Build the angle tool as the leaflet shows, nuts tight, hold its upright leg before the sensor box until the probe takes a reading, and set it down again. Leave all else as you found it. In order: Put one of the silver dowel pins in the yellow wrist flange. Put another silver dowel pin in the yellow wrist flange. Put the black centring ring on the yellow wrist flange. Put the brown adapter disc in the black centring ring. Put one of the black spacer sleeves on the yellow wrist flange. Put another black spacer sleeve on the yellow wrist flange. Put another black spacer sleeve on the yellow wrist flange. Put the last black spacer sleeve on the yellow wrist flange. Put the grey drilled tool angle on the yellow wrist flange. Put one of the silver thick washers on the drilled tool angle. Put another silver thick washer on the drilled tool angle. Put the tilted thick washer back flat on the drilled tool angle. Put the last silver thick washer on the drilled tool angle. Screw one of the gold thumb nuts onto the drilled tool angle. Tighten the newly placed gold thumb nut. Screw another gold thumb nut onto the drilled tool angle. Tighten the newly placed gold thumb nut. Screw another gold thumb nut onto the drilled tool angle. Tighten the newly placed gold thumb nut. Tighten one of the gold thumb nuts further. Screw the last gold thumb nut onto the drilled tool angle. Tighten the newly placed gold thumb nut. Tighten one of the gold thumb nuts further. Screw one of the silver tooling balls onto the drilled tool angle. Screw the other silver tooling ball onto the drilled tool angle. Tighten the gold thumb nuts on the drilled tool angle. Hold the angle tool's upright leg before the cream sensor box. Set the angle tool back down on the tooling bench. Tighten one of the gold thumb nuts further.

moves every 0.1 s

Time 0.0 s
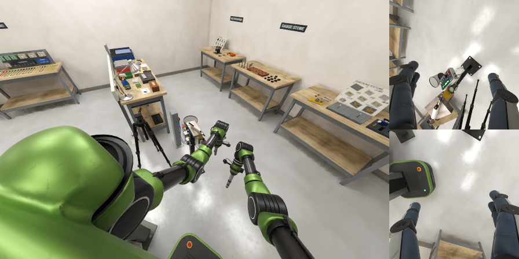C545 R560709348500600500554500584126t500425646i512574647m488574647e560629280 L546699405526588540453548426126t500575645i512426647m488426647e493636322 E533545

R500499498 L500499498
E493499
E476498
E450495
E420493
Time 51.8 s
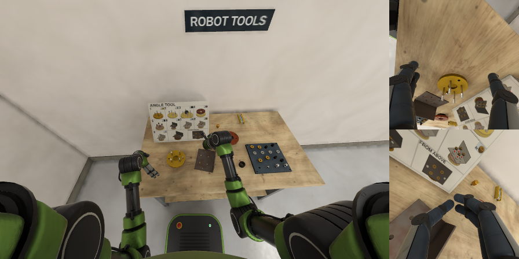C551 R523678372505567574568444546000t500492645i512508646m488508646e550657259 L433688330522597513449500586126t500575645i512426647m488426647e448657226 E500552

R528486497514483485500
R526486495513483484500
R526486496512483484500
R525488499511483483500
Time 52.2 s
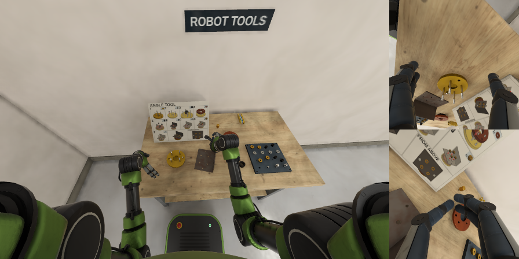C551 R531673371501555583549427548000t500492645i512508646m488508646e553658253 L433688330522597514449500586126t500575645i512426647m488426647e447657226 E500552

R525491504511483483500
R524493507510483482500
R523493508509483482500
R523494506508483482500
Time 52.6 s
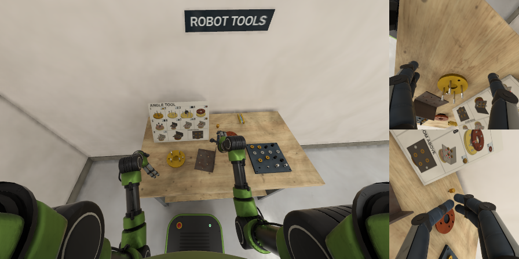C551 R538670373494546589525415546000t500492645i512508646m488508646e553658251 L433688330522597513449500586126t500575645i512426647m488426647e447657226 E500552

R523495505507483481500
R523497502506482481500
R524498500505482481500
R524500498503482481500
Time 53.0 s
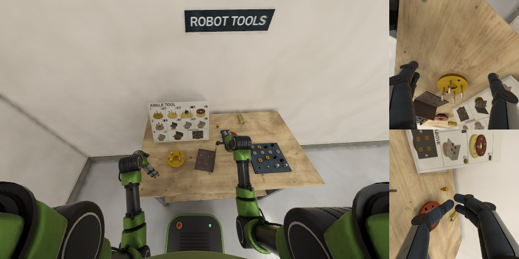C551 R545669375485542590498409542000t500492645i512508646m488508646e554658251 L433688330522597514449500586126t500575645i512426647m488426647e447657226 E500552

R523501497503484482500
R517501497502488486500
R509501498
hold
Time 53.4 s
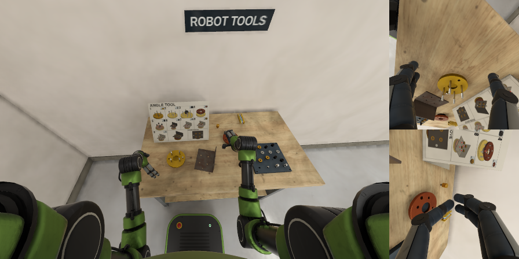C551 R551670374478542588477410538000t500492645i512508646m488508646e554658250 L433688330522597513449500586126t500575645i512426647m488426647e447657226 E500552

hold
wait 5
R499499499
hold
hold
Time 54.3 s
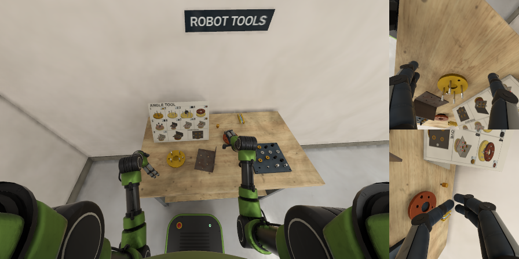C551 R551670374478543588476410537000t500492645i512508646m488508646e554658250 L433688330522597513449500586126t500575645i512426647m488426647e447657226 E500552

hold
R507501498500495494500t500495500i500504500m500504500
R514503496500489488500t500491500i500508500m500508500
R521505494499485483500i500508500
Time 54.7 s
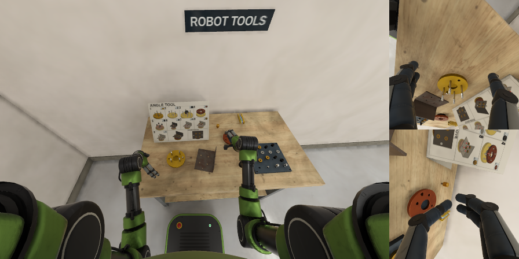C551 R553670374476544586467412536010t500486646i512513646m488513646e555658251 L433688330522597513449500586126t500575645i512426647m488426647e447657226 E500552

R525506492499483481500
R528507490498483480500
R530508489497482480500
R529509487496482480500
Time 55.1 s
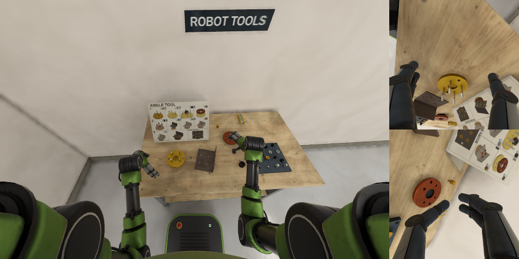C551 R562673371470552580443423529016t500483646i512517646m488516646e555658251 L433688330522597514449500586126t500575645i512426647m488426647e447657226 E500552

R529510487495483481500
R529512487494483481500
R530514487493483481500
R530515487493483481500
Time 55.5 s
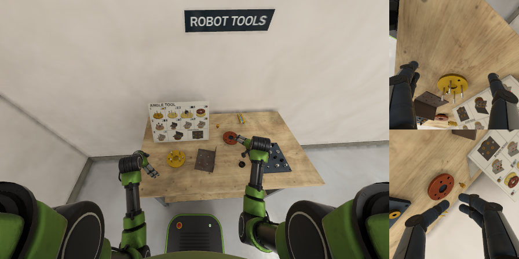C551 R571677367467563570424438520017t500483646i512517646m488516646e556658252 L433688330522597514449500586126t500575645i512426647m488426647e447657226 E500552

R531514486492484481500
R531514484491484481500
R533513482490484482500
R534512480489484482500
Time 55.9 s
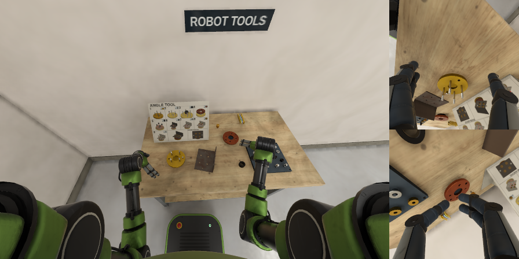C551 R581682362469576558411456510017t500483646i512517646m488516646e557658253 L433688330522597514449500586126t500575645i512426647m488426647e447657226 E500552

R536511478488484482500
R537510477487484483500
R538510477487484483500
R538509477486485484500
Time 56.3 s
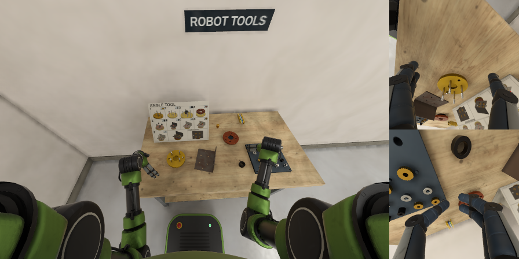C551 R593686355476588541403474498017t500483646i512517646m488516646e558658255 L433688330522597514449500586126t500575645i512426647m488426647e447657226 E500552

R537509476486485484500
R538507474485485484500
R538506472484485485500
R540505470483485485500
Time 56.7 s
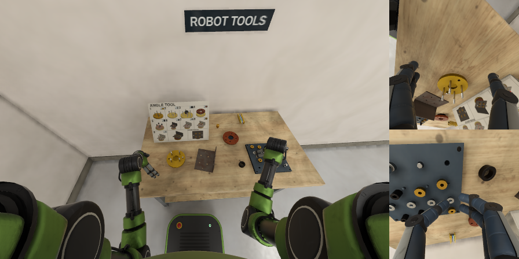C551 R605689346486596523402489485017t500483646i512517646m488516646e560658256 L433688330522597514449500586126t500575645i512426647m488426647e447657226 E500552

R540505469483486486500
R538505470483487488500
R533507473485489490500
R524515480489492492500
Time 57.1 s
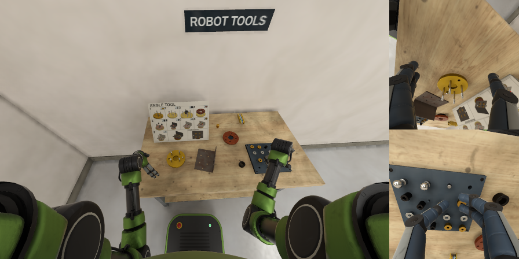C551 R617691337496600504404498472017t500483646i512517646m488516646e561657257 L433688330522597514449500586126t500575645i512426647m488426647e447657226 E500552

R515524487493495495500
R507528492
R503525496
R501516497
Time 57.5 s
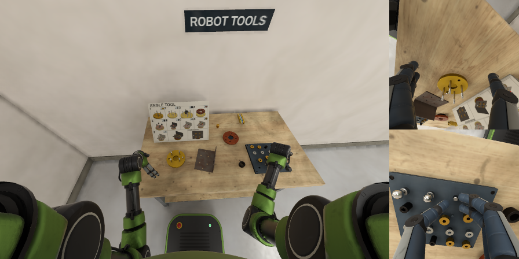C551 R620699335499600500405499469017t500483646i512517646m488516646e561658256 L433688330522597513449500586126t500575645i512426647m488426647e447657226 E500552

hold
R500502499
hold
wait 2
R500500500t500502500i500499500
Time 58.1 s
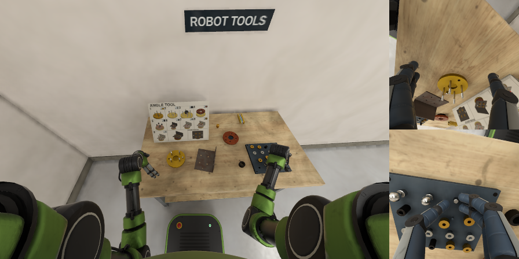C551 R621701334500600500405500469017t500483646i512517646m488516646e561658255 L433688330522597513449500586126t500575645i512426647m488426647e447657226 E500552

R500502501t500505498i500497499m500497499
R500504501t500501500i500499500m500499500
R500506502t500503499i500497499m500497499
R500507502t500499500i500500501m500501500
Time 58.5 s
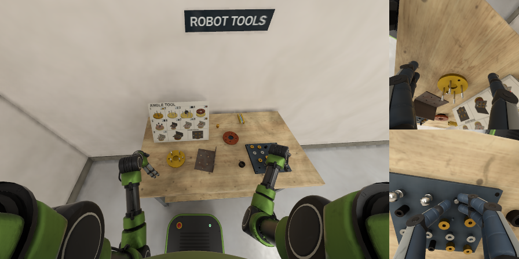C551 R621702335500600500405499469011t500486645i512514646m488514646e561658256 L433688330522597514449500586126t500575645i512426647m488426647e447657226 E500552

R499507502t500503499i500498499m500498499
R499506501t500505499i500496499m500497500
R499504500
Rt500498501i500500501m500500501
